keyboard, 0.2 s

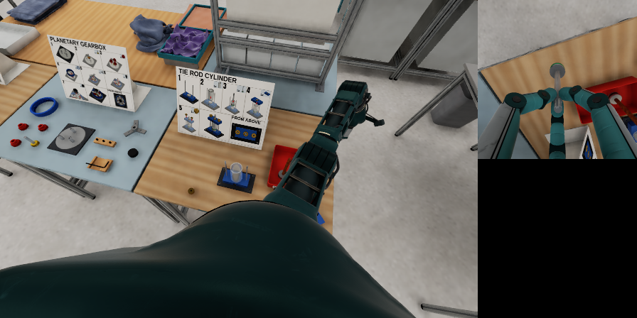R 384 634 478, 1 100 0, -89 1 -46, 5, tips 0 -10 152, 10 6 152, -10 6 152. Base. Camera 1606, 0 87 50, 100 0 0

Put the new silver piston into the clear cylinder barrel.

> r15 w1 z20
